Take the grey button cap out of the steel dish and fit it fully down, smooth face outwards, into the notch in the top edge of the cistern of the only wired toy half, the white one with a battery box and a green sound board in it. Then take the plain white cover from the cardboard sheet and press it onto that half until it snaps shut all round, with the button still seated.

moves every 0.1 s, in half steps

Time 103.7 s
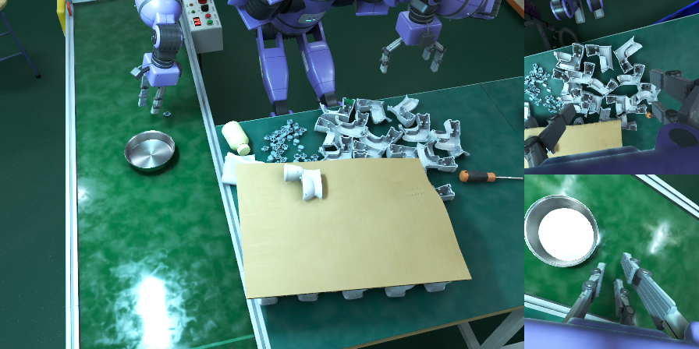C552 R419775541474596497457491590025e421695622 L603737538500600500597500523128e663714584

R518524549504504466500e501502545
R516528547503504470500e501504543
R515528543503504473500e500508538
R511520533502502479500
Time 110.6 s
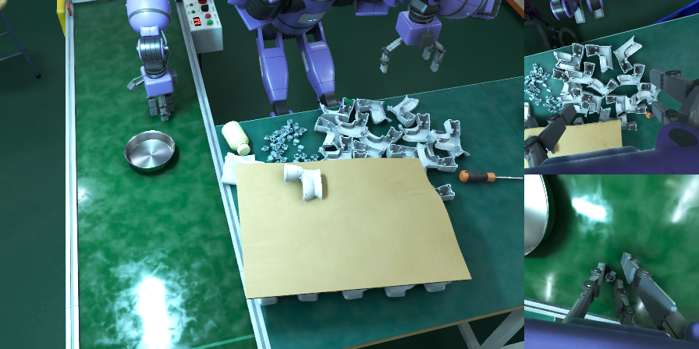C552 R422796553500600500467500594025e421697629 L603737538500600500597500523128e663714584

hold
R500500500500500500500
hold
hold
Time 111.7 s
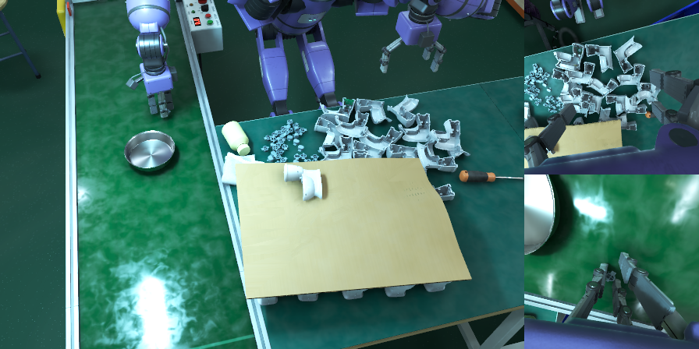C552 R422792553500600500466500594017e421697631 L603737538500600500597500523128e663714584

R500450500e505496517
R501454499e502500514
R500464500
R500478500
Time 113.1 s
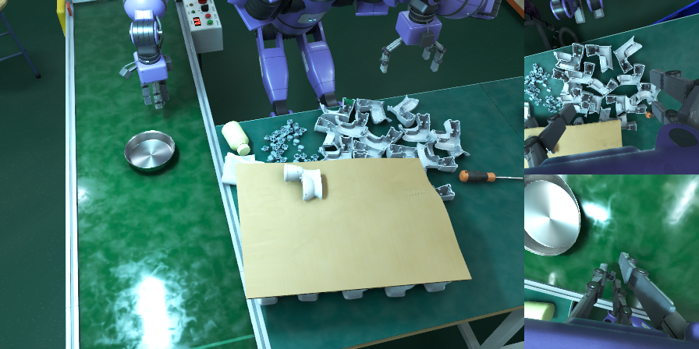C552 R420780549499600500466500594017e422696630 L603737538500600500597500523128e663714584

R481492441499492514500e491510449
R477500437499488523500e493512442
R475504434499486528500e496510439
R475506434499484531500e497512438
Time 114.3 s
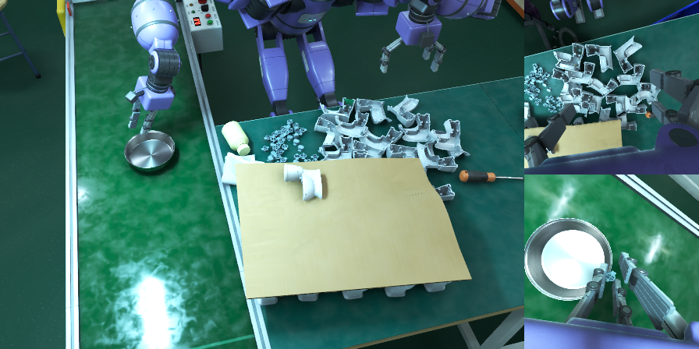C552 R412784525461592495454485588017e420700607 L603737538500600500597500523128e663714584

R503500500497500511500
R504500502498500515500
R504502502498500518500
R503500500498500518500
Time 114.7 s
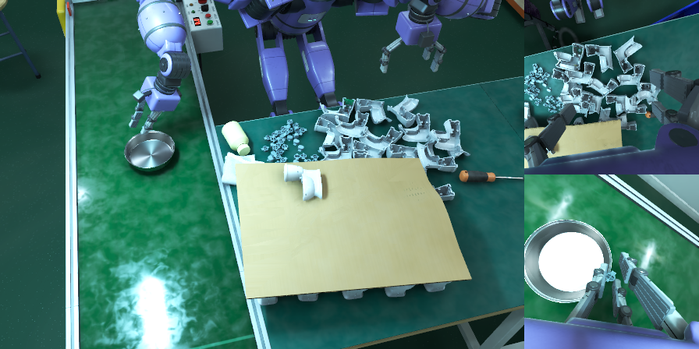C552 R413784526451587493456482588017e421700606 L603737538500600500597500523128e663714584

R503500500498500513500
R503500500500500508500
hold
hold
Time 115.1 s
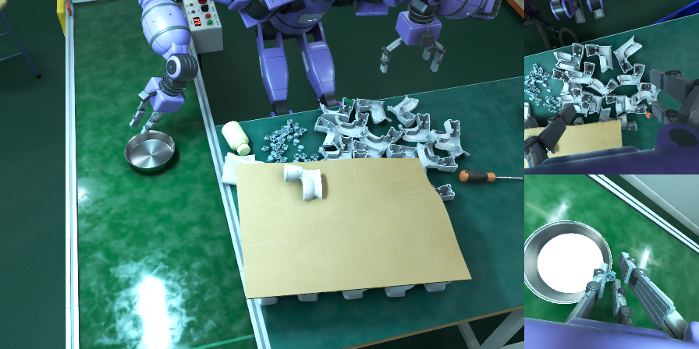C552 R413784525446584493457480588017e421700604 L603737538500600500597500523128e663714584

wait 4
R500502500
hold
R501504501500500503500
R501504501500500506500
R501504501500500508500
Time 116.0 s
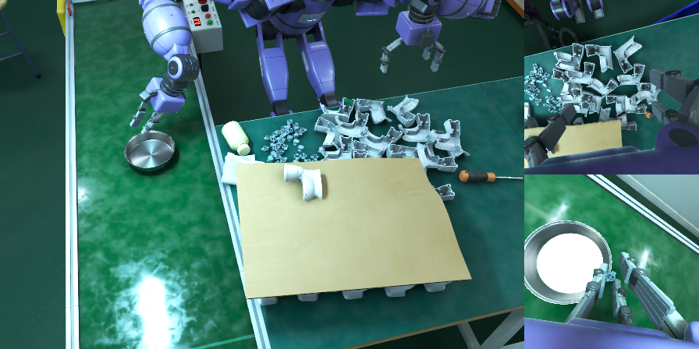C552 R413784526445583492457480588017e421701603 L604737538500600500597500523128e663714584

R501504501498500513500
R503504500498500515500
R504502499498500518500
R504502499498500513500
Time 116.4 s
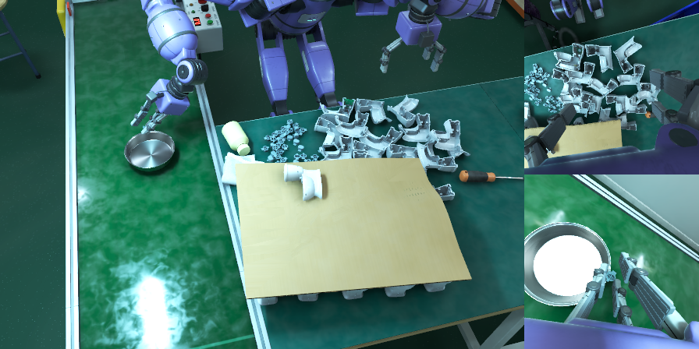C552 R414784526435576491460476588017e421702600 L603737538500600500597500523128e663714584

hold
hold
hold
hold
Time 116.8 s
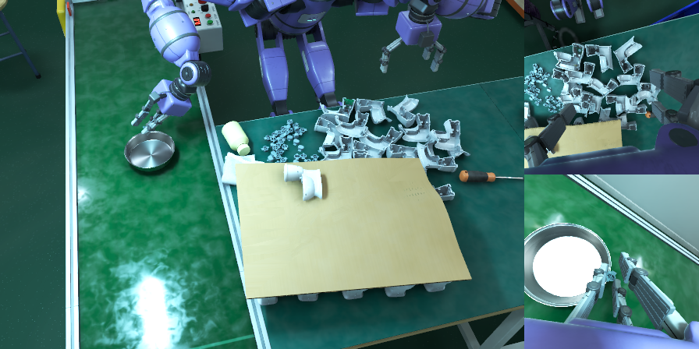C552 R414784526434574491461476589017e421702600 L603737538500600500597500523128e663714584

R500502500
R500504500
hold
hold
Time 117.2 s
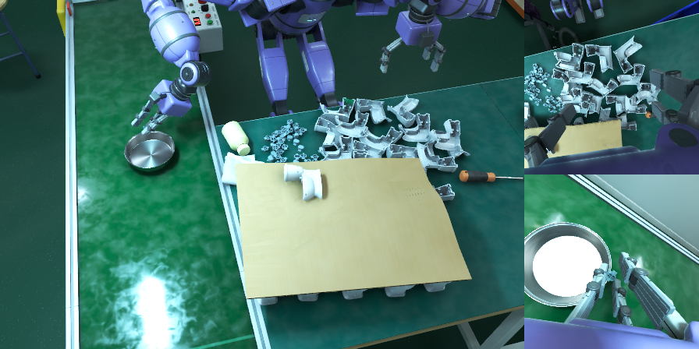C552 R414785526434574491461476589016e421702600 L603737538500600500597500523128e663714584

hold
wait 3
R500498500
R500492500
R500486500501500499500
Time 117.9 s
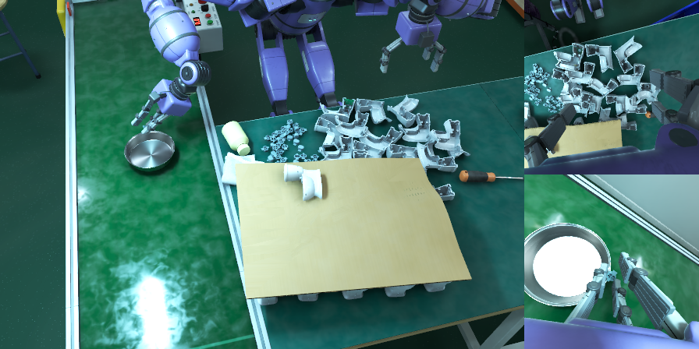C552 R414784526434574491460476589016e421702600 L603737538500600500597500523128e663714584

R500484497500500494500
R502488490501500486500
R502494485504500478500
R502498482504500472500
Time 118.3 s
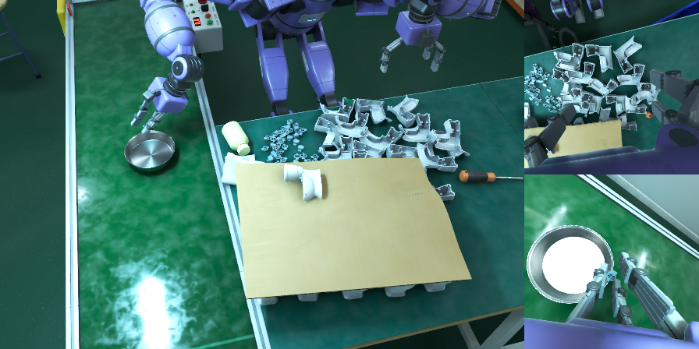C552 R415782523444582493458479588016e421701602 L603737538500600500597500523128e663714584

R502502479504500469500e494508508
R502502479504500466500
R504504478504500466500
R504504478504500466500
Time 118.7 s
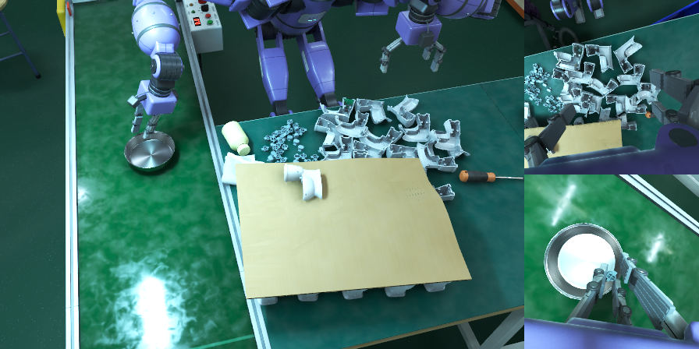C552 R415782519466594496454487588016e420703602 L603737538500600500597500523128e663714584

R504504475504498466500
R503508468503498468500
R503514462504500469500
R504516463503500473500
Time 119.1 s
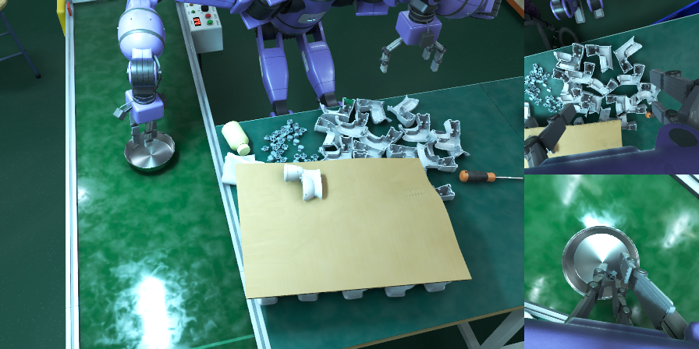C552 R416785511491600499451496587016e420707596 L603737538500600500597500523128e663714584

R506518468502500479500
R502520479501500486500
R501524489
R500524497
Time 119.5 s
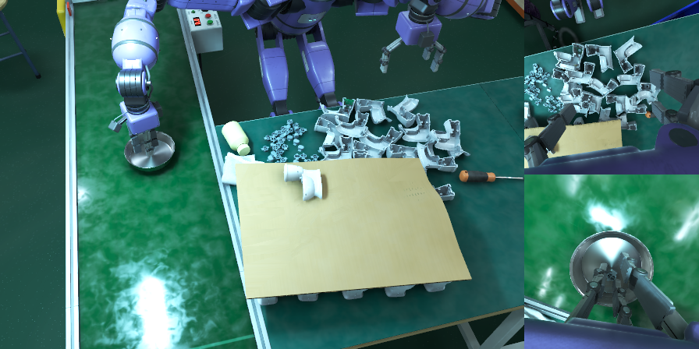C552 R417789507499600500451500587016e421711590 L603737538500600500597500523128e663714584

R500520500500500500500
R500514500
R499510501
R499506501
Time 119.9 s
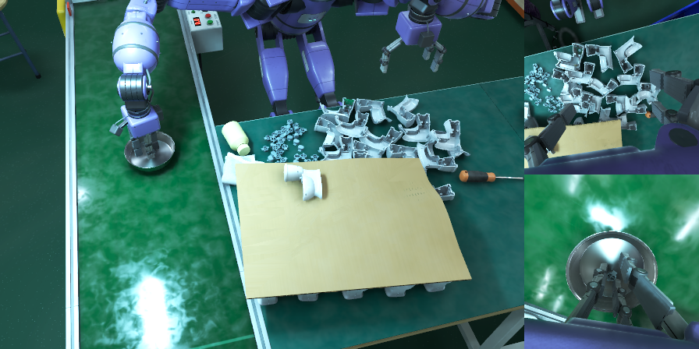C552 R417792507500600500451500587016e421711590 L603737538500600500597500523128e663714584

R500502500
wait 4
R500498500
hold
hold
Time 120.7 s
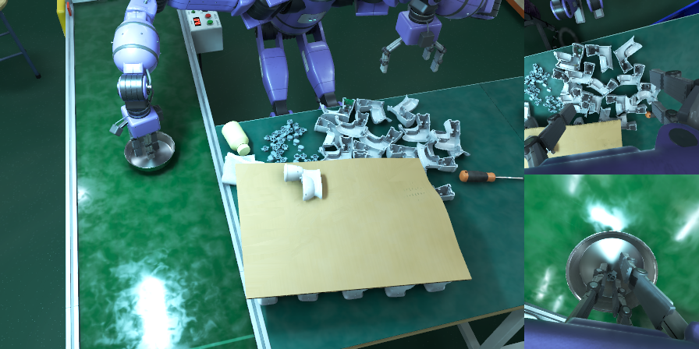C552 R417792507500600500451500587016e421711590 L603737538500600500597500523128e663714584

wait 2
R500502500
R500504500
R500506500
R500506500
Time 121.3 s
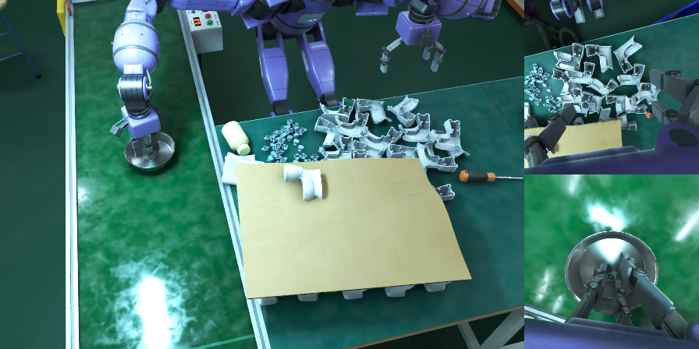C552 R417793507500600500451500587016e421711589 L603737538500600500597500523128e663714584

R500504500
R500506500
hold
R500500500
hold
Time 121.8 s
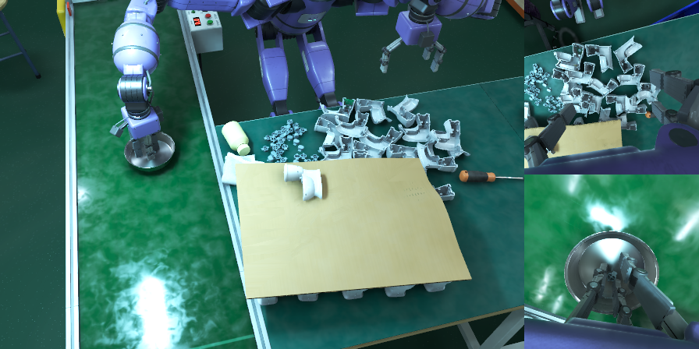C552 R417793507500600500451500587016e421712589 L603737538500600500597500523128e663714584

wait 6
R500500500500500500509
hold
hold
hold
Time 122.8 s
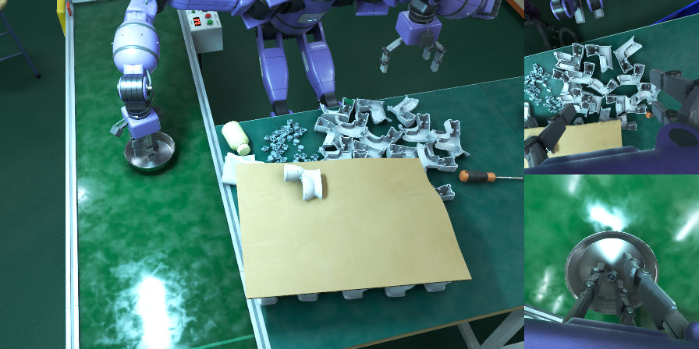C552 R417793507500600500451500587025e421711589 L603737538500600500597500523128e663714584

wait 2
R500500500
R500498500500502500500
R496498501500510500500
R494498503500516500500
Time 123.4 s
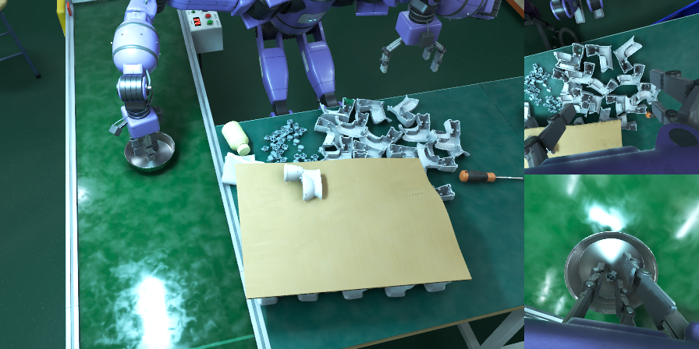C552 R416793508500600500455500589025e421711589 L603737538500600500597500523128e663714584

R496498501500512500500
hold
R500500500
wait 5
R500500500500500500490
hold
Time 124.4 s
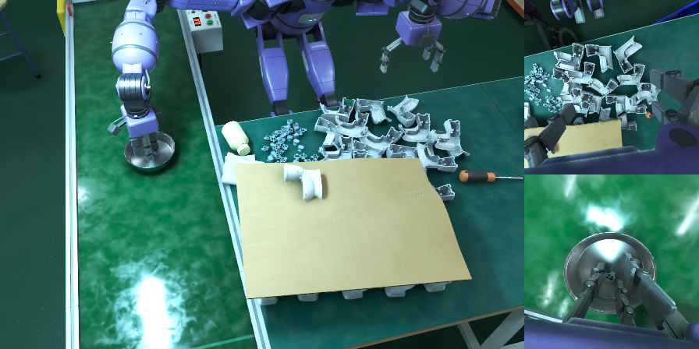C552 R416793508500600500458500591025e421711590 L603737538500600500597500523128e663714584

hold
hold
hold
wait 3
R500492500
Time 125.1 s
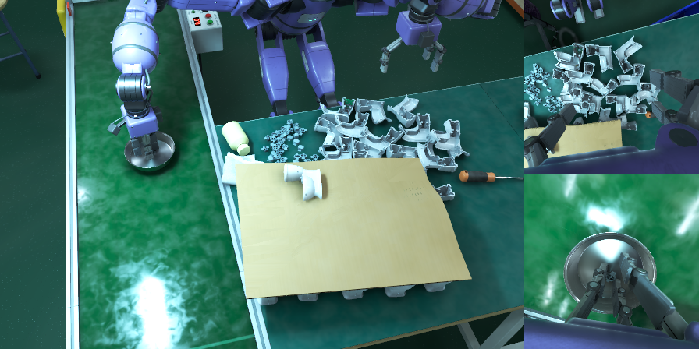C552 R416793508500600500458499591017e421711590 L603737538500600500597500523128e663714584

R500480500
R499464501
R498454504
R498460515499498501500
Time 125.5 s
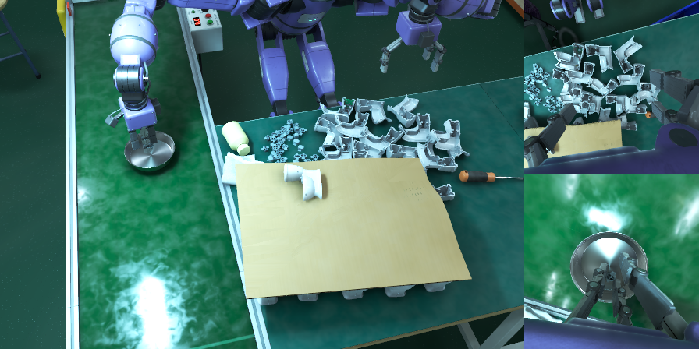C552 R416784508499600500458500591017e421710591 L603737538500600500597500523128e663714584

R495472527498496504500
R488486543500494506500
R486498553500492506500
R486504553500492506500
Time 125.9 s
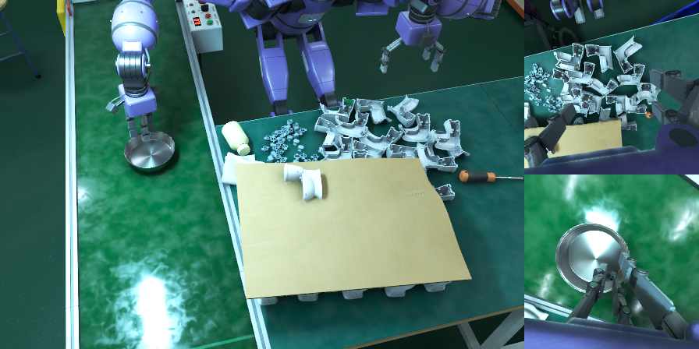C552 R413782518495600499454499589017e420704600 L603737538500600500597500523128e663714584

R488504549501494507500e498480545
R491508538500496506500
R493512522500498503500
R497512511
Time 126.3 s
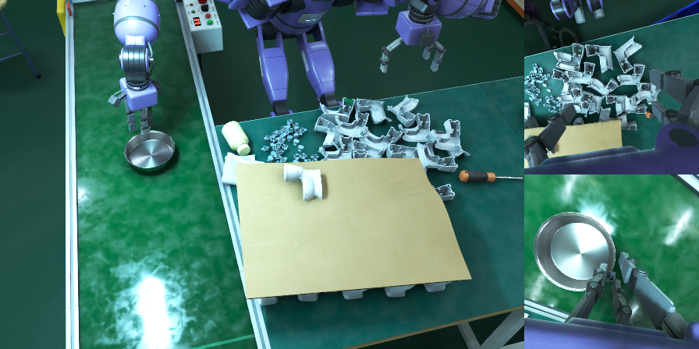C552 R411784525491600498451497587017e420701607 L603737538500600500597500523128e663714584

R499508501
R500504500
R500502500
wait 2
R500502500
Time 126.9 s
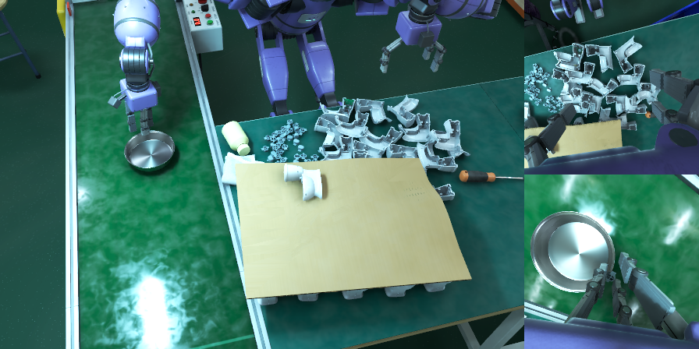C552 R411785525492600499451497587017e420701607 L603737538500600500597500523128e663714584

hold
R501504499500500503500
R501502499500498506500
R503502500498498513500
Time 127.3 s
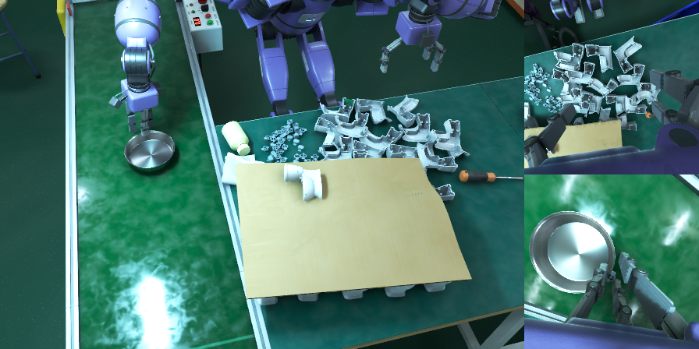C552 R411785525490599499451496587017e420700607 L603737538500600500597500523128e663714584

R503502500496500520500
R504500502496502525500
R504500502496500531500
R506502500496500534500
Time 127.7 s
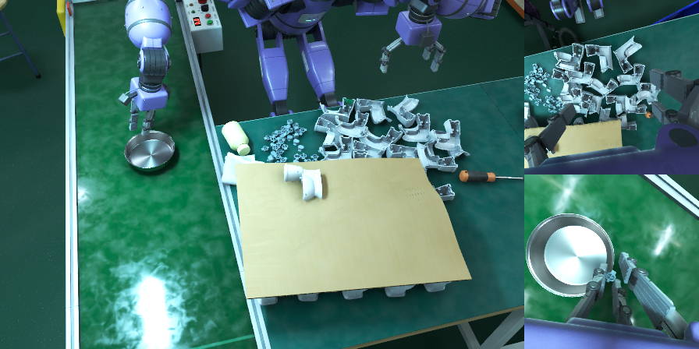C552 R412785525471596496452490587017e421698607 L603737538500600500597500523128e663714584

R506502500496500534500
R508502500496500537500e499508482
R507502499496500534500
R504500499496500520500
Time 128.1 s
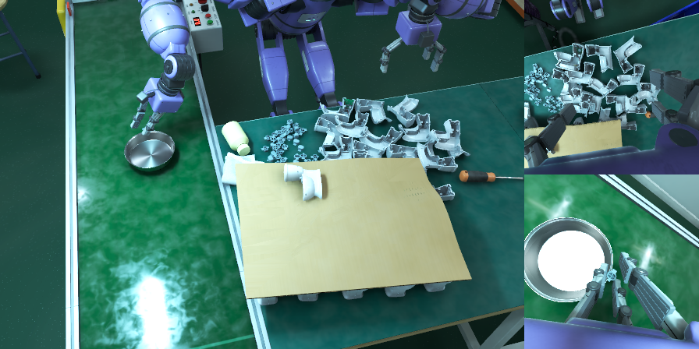C552 R414785526447585492456481588016e422699604 L603737538500600500597500523128e663713584

hold
hold
hold
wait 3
R500496500
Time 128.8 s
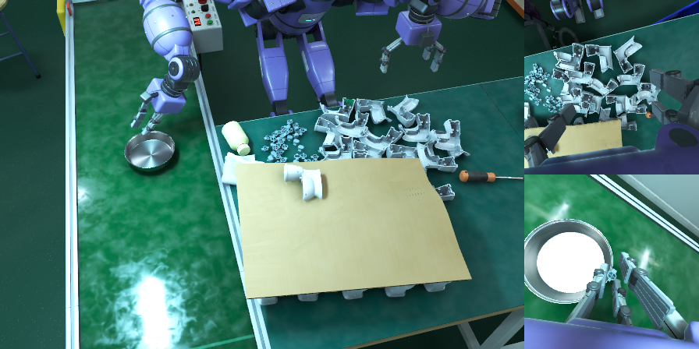C552 R414785526445583492457480588016e422699603 L603737538500600500597500523128e663713584

R500492500
R500488497501500499500
R502486496500500494500
R503490489502500485500
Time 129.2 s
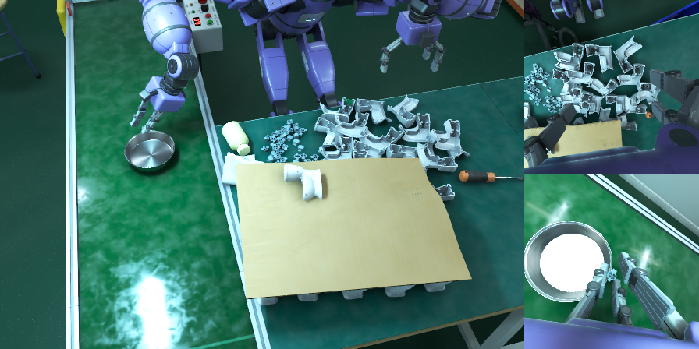C552 R414783525447584492456481588016e422699604 L603737538500600500597500523128e663714584

R502494482504500478500
R504500475504500472500
R505502473504500466500
R504504472504500466500
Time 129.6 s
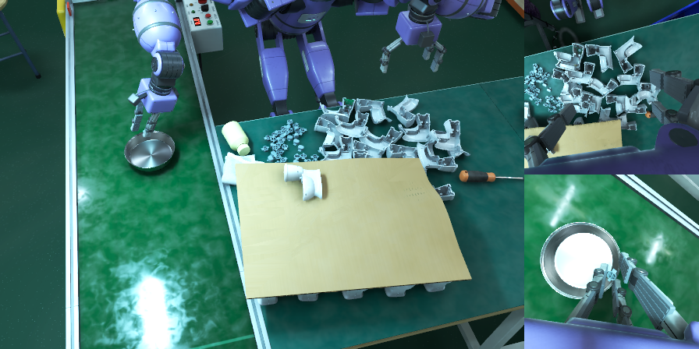C552 R415782520465594495453487587016e421700603 L603737538500600500597500523128e663714584

R504504472503500468500
R507508466504500469500
R506510462504500472500
R505516461503500476500
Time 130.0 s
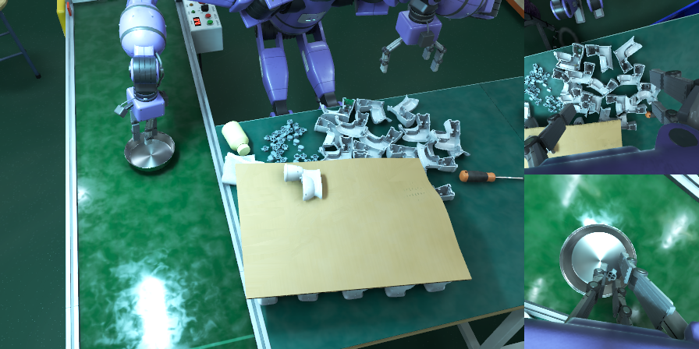C552 R416784513489599499451495587016e421705596 L603737538500600500597500523128e663714584

R504518463502500482500
R504522475501500489500
R502524487500500494500
R499522496
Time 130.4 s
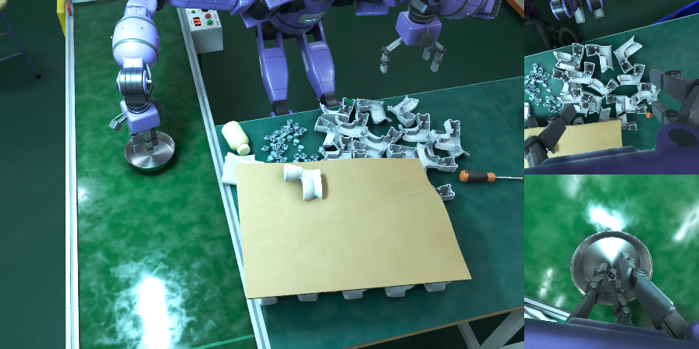C552 R417788507499600500451499587016e421710590 L603737538500600500597500523128e663714584

R499522499
R500516500
R501510501499500499509
hold
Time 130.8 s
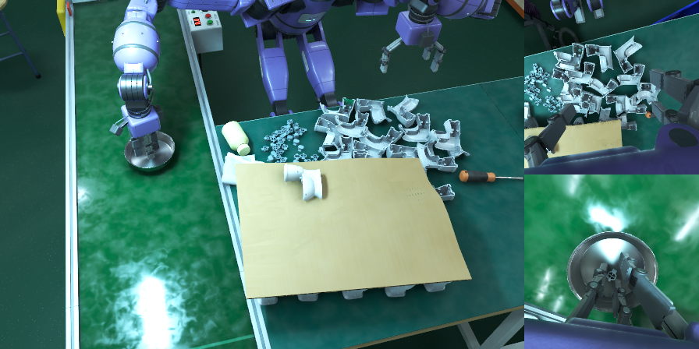C552 R417792507499600500451500587016e421711589 L603737538500600500597500523128e663714584

R500502500500500500500
hold
hold
hold
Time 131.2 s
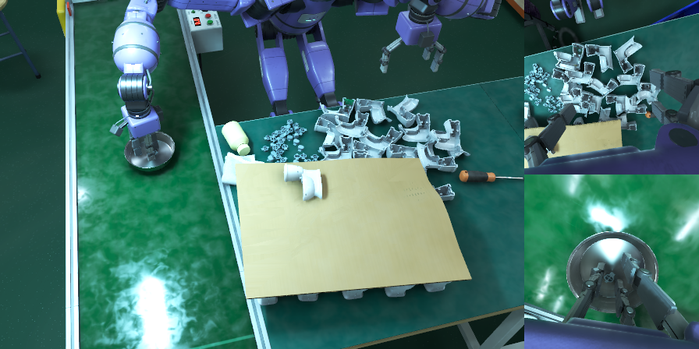C552 R417792507499600500451500587025e421711589 L603737538500600500597500523128e663714584

hold
hold
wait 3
R503498500500504500500
R504496502501506499500
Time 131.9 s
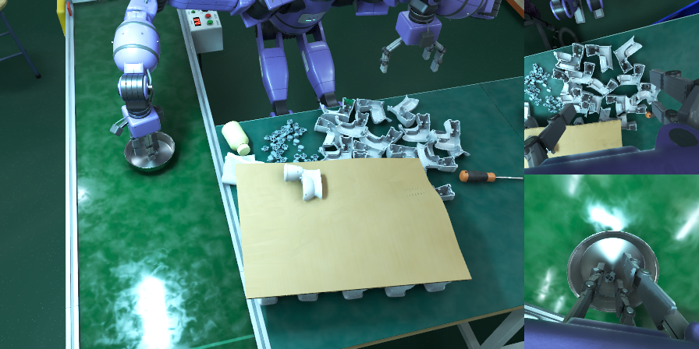C552 R417792507499600500452500588025e421711589 L603737538500600500597500523128e663714584

R503498500
hold
hold
R500500500500500500490
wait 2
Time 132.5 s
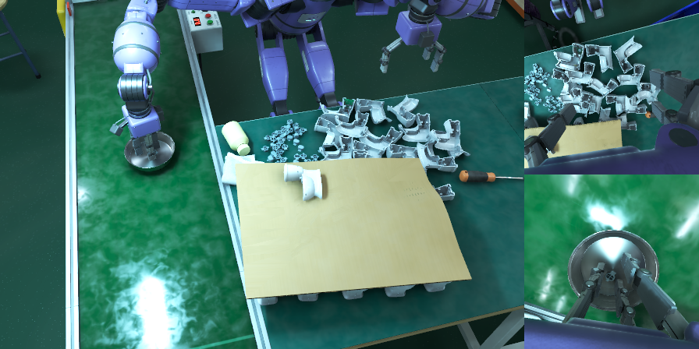C552 R417792507500600501453500589025e421711589 L603737538500600500597500523128e663714584

hold
hold
hold
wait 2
R500492500
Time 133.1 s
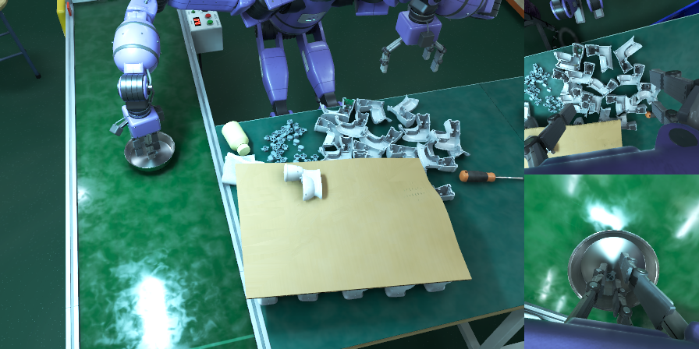C552 R417792507500600501453499588017e421711589 L603737538500600500597500523128e663714584

R500484500
R499470501
R500462503
R498462510499500501500
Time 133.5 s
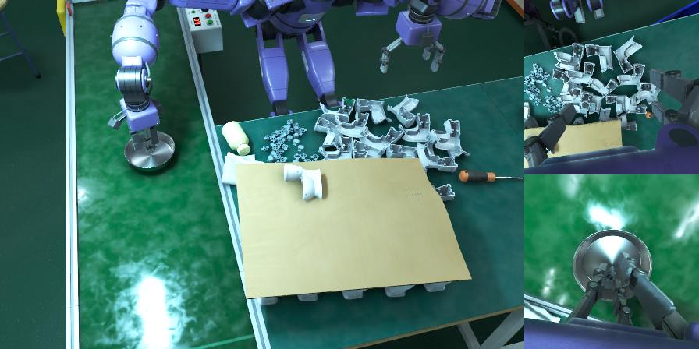C552 R417785508500600500453500589017e421710590 L603737538500600500597500523128e663714584

R496470520
R493482534500498503500e494484535
R489492545500498503500
R488498549500498503500
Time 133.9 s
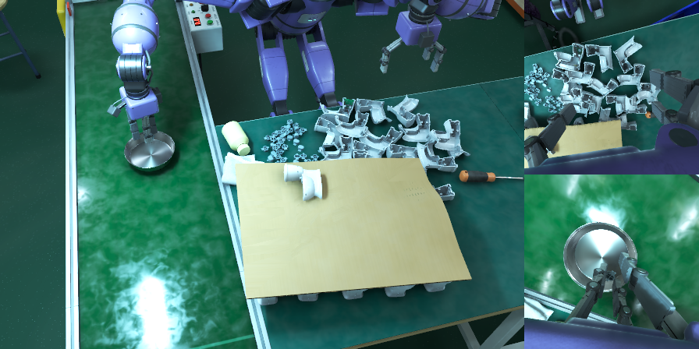C552 R415781516497600499453499588017e420705598 L603737538500600500597500523128e663714584

R488500549500498503500
R489502545500498503500
R491502538500498503500
R495508524
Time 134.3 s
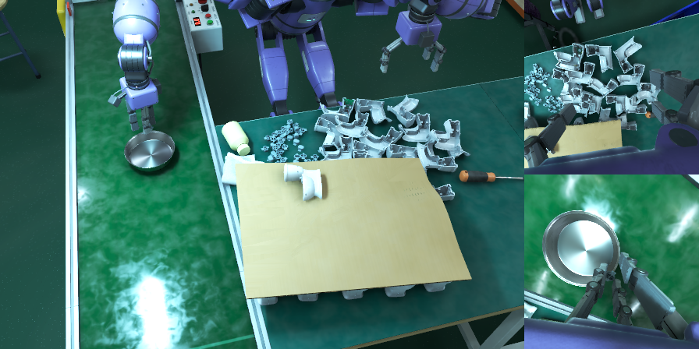C552 R413782525495600499451499587017e420700607 L603737538500600500597500523128e663714584

R497512511
R497510503
R500506500
R500504500
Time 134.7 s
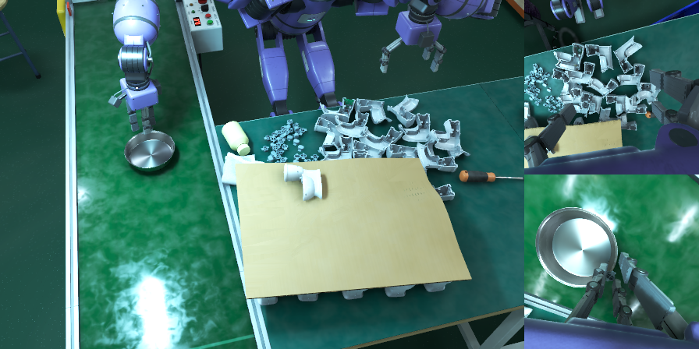C552 R413784525495600499451499587017e421700607 L603737538500600500597500523128e663714584

hold
R500500500
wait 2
R499502501
R497504500499500501500
